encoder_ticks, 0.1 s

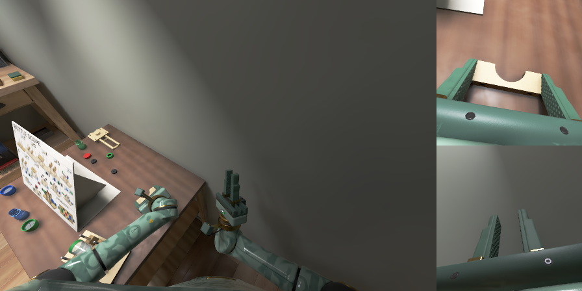R joints 14 6 -63 74 -104 -105 95, 376 -22 1037, 60 0 80, -71 -46 53, 26. L joints 11 23 -43 84 -4 -99 -45, 423 326 777, 49 66 -57, 81 -59 1, 85. Torso joints 409. Base. Head 3 48. Camera 122 4 1444, 67 3 -74, 5 -100 0
2203,2118,1327,2888,863,856,3125,26,2171,2309,1555,3009,2006,919,1537,85,409,0,0,2048,2082,2591

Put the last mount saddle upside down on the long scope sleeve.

2203,2118,1327,2888,863,856,3124,26,2168,2311,1559,3019,2010,913,1532,75,409,0,0,2048,2082,2591
